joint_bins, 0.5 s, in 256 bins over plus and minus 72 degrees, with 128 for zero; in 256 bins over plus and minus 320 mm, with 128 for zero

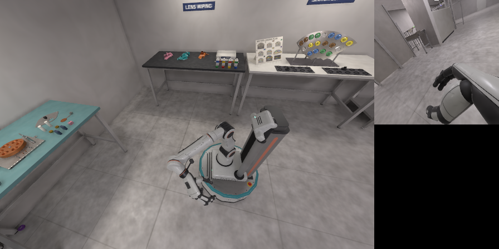R joints -38 10 92 11 125 -82, 224 403 749, -80 -17 -57, -13 99 -10, 60, tips 22 26 177, 33 107 178, 9 107 178, -14 57 94, -30 56 85. Torso joints 10. Base. Camera 297 653 1618, 12 -67 -73, -99 -12 -6

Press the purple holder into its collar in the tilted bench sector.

128 128 128 128 128 128 112 128 128 128 128 128 128 128 128 128 128 128 128 128 128 128 128 178 132 133
